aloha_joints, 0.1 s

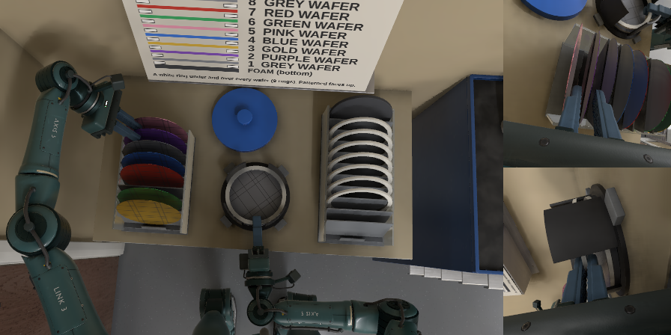R joints 22 16 -92 105 -61 -85 1, 367 22 882, 99 10 -14, -14 -2 -99, 4. L joints 84 36 -96 34 -52 98 -88, 552 313 975, -26 -55 -80, -95 1 30, 16. Torso joints 447. Base. Camera 309 29 1957, 17 1 -98, 6 -100 0
[1.460, 0.629, -1.679, 0.593, -0.905, 1.711, -1.533, 0.15, 0.379, 0.286, -1.605, 1.832, -1.064, -1.491, 0.016, 0.04, 0.447, 0.000, 0.000, 0.000]

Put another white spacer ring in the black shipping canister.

[1.460, 0.629, -1.679, 0.594, -0.905, 1.711, -1.533, 0.00, 0.379, 0.286, -1.605, 1.832, -1.064, -1.492, 0.016, 0.16, 0.447, 0.000, 0.000, 0.000]
